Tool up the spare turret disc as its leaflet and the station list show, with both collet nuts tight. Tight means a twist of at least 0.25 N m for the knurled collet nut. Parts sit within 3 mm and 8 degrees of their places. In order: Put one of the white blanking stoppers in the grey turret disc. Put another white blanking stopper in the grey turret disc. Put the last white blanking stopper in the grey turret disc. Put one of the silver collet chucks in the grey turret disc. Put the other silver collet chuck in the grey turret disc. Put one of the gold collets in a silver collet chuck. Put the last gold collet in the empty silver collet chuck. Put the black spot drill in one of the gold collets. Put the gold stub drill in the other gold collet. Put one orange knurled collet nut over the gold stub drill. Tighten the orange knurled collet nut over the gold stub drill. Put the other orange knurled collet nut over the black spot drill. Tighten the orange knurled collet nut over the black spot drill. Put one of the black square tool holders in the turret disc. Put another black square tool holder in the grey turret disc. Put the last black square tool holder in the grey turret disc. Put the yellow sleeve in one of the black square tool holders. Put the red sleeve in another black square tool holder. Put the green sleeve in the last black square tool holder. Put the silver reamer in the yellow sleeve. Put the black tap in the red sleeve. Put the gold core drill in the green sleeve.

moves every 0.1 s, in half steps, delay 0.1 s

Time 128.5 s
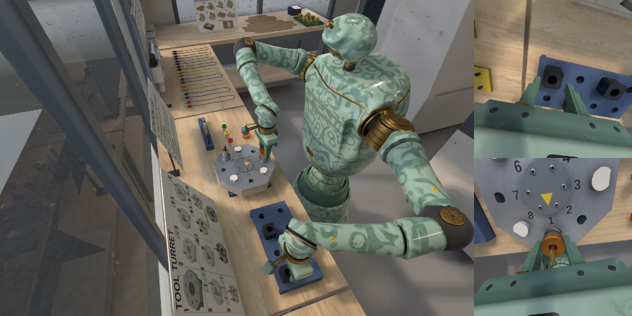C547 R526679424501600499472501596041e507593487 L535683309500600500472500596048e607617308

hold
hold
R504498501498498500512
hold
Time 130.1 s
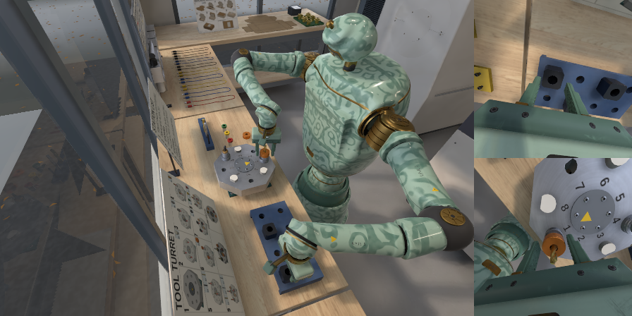C547 R526679423502600499400501493053e502607491 L535683309500600500472500596048e607616308

R504500501500380502500e495548505
R502500500499380504500
R502500502499378504500
R502500502498380502500
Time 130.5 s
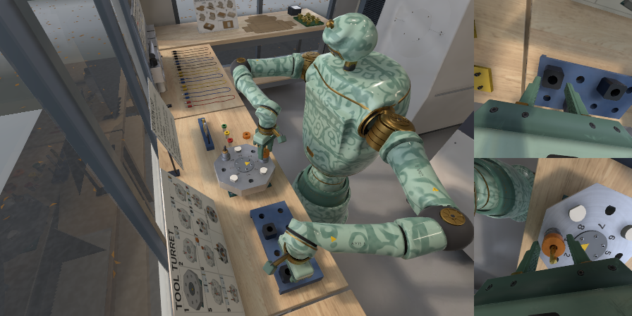C547 R527679423502600499443500418053e501617492 L535683309500600500472500596048e607616308

R502500502500380502500
R499500504499380504500e503548503
R502500502500380502500
R500500502500380502500
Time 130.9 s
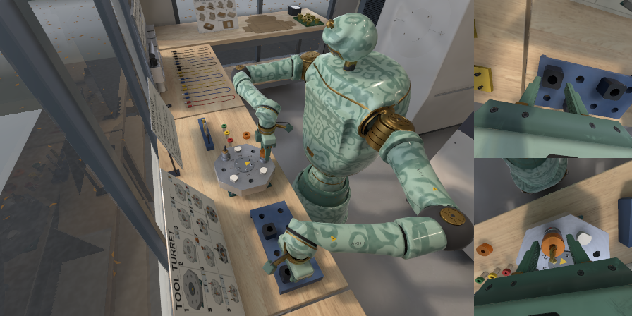C547 R527678424501600499529499404053e502626493 L535683309500600500472500596048e607616308

R500500502498378502500
R500500502498380502500e508546500
R500500502499380504500
R500500500499380504500
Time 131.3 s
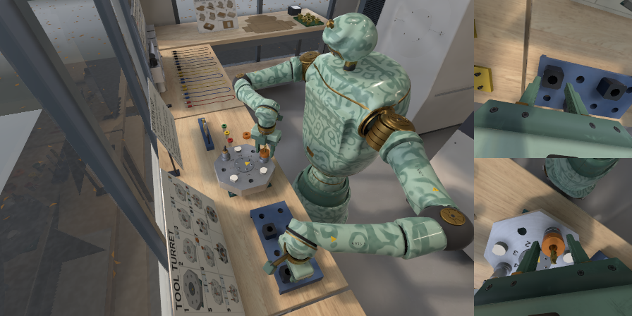C547 R526679424502600499593498463053e503635493 L535683309500600500472500596048e607616308

R500498500500380502500e514546493
R498500500500380502500
R498500500500388502500
R500500500500428502500
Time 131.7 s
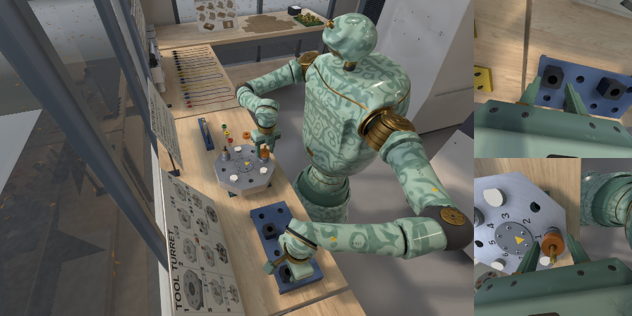C547 R526679424502600499587499549053e506645491 L535683309500600500472500596048e607617308

hold
R502500500500496500500
hold
hold
hold
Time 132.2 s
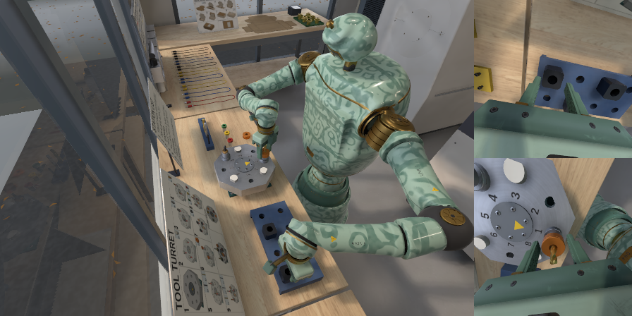C547 R526679424502600499567500574053e507647491 L535683309500600500472500596048e607617308

hold
hold
R502498500
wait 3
R502500500500500500460
R502500500500500500460
R502500500500500500460
hold
hold
R500498500
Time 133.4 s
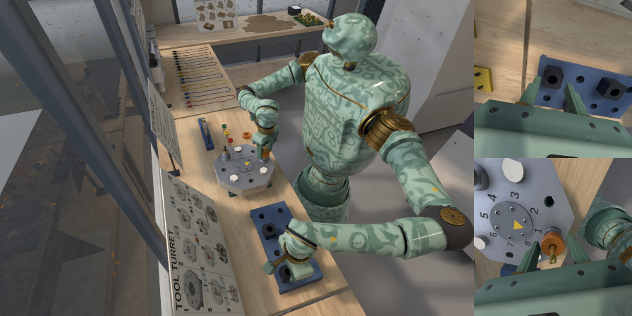C547 R526679424502600499567500574053e507647490 L535683309500600500472500596048e607617308

R500498500500500500460
R502498502500500500490
R502498500500524500490
R502498500500568500490e493482505
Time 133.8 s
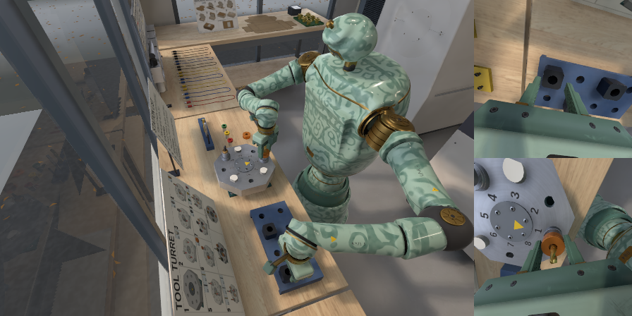C547 R526679424502600499568499573041e507647490 L535683309500600500472500596048e607617308

R502498498500600498500
R502498498500608498500
R502498500500610498500
R502498500501610496500e488462506
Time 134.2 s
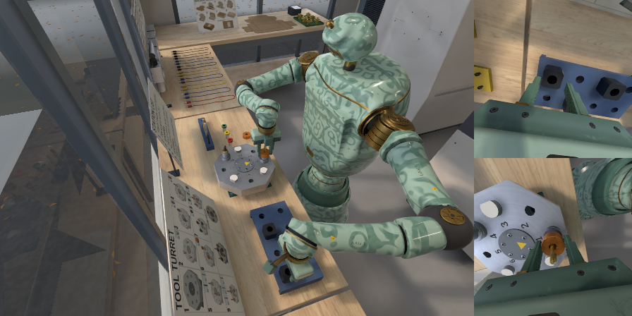C547 R526679424501600498599499510041e505641491 L535683309500600500472500596048e607616308

R502498500501608496500
R502498500501610496500
R502498500501610496500
R504498501501610496500e496466501
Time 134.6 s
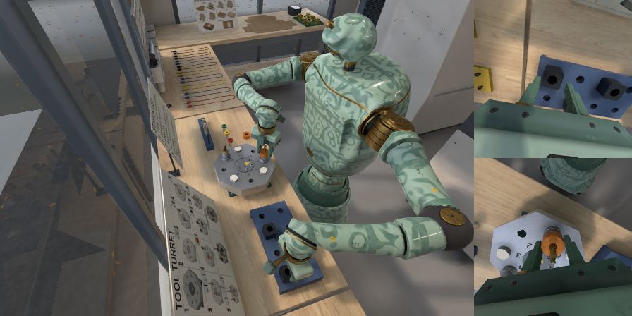C547 R526679423501600499576498435041e503632492 L535683309500600500472500596048e607617308

R504498501501610496500
R504498501501610496500
R504498499498608498500
R502498498498608498500
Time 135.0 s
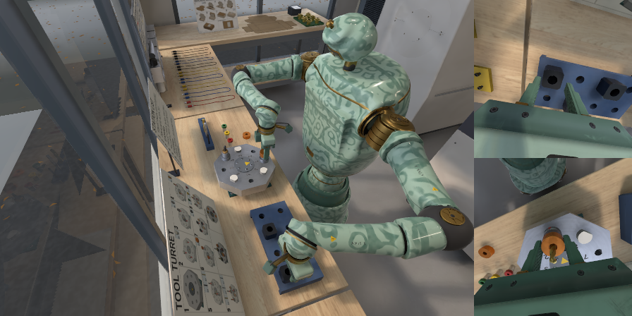C547 R526679424501600499504499400041e502624492 L535683309500600500472500596048e607616308

R502498498500610498500
R502498500500610498500e500468498
R502498500500610498500
R502498500501610496500
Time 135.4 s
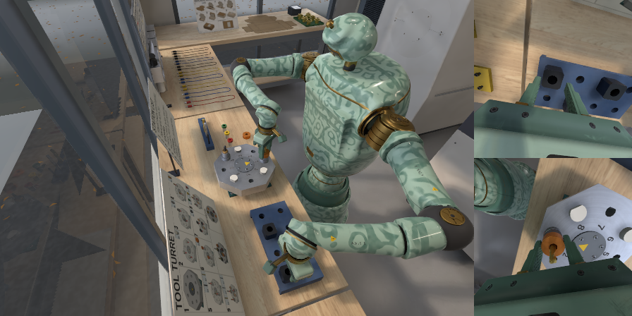C547 R526679424501600499430500428041e501616492 L535683309500600500472500596048e607616308

R504498501501610496500
R504498501501610496500
R504498501501598496500
R504498501501578496500
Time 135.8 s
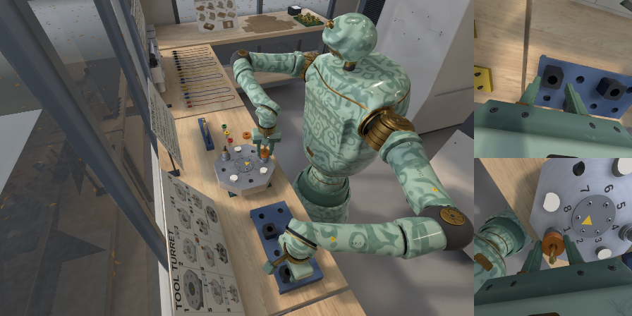C547 R526679423501600498400501501040e502607491 L535683309500600500472500596048e607616308

R504498501501562496500
R504498501501558496500
R504498501501546496500
R504498501501524496500
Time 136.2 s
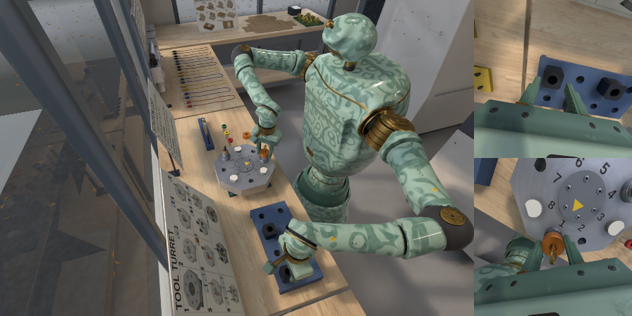C547 R526679424500600499411501545041e504602490 L535683309500600500472500596048e607616308

hold
R504498501500504498500
hold
hold
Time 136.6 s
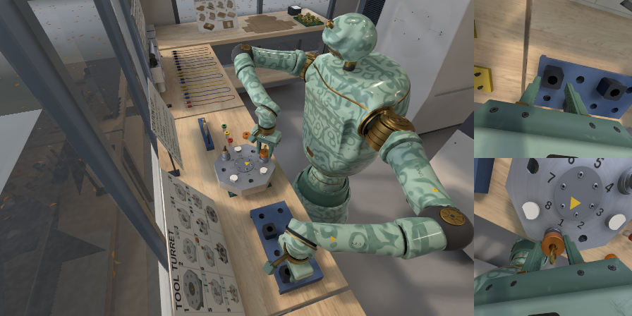C547 R526679423501600499414501550040e504601489 L535683309500600500472500596048e607617308

R504498501500488498500
R504498501500476498500
R504498501500480500500
hold
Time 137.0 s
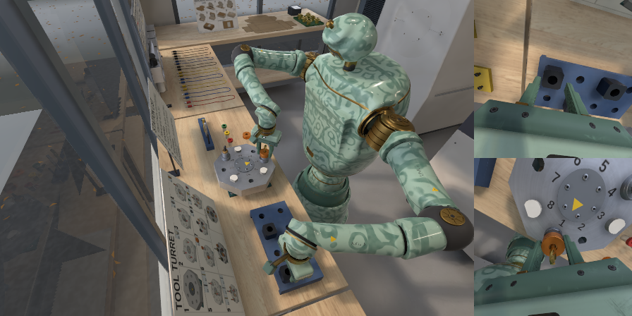C547 R526679424501600499409501542040e504601490 L535683309500600500472500596048e607616308

hold
R504498501498498498512
hold
R502498500500498500500
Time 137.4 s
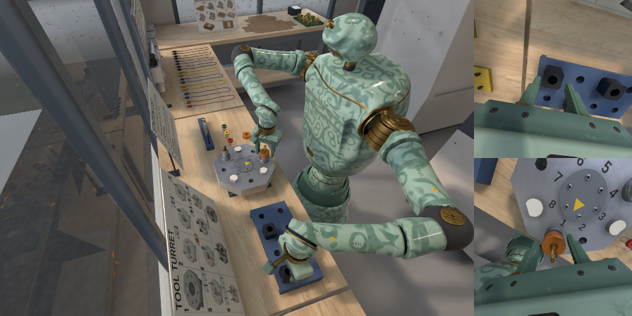C547 R527679424502600499409502541052e504602490 L535683309500600500472500596048e607616308

hold
R500494500
R500476500
R499458506500494500500
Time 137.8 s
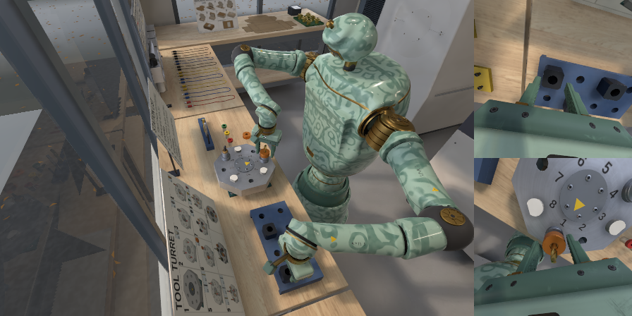C547 R527678423502600499409502541052e504602490 L535683309500600500472500596048e607617308

R493458533500476500500
R482470562500454502500e494504570
R477498585500438502500e489534594
R475524595502430502500
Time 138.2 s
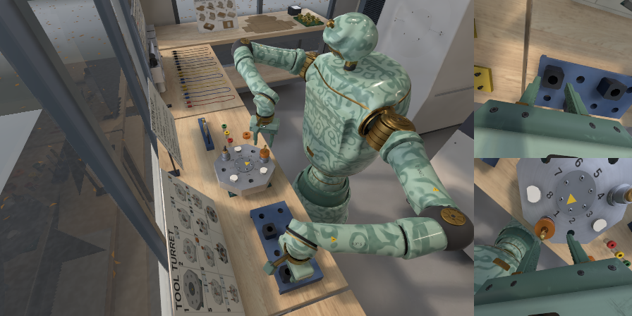C547 R524670432501600498402501518052e504599498 L535683309500600500472500596048e607616308

R472540596502428502500
R473542594502428502500
R475546595502428500500
R474546597503428503500
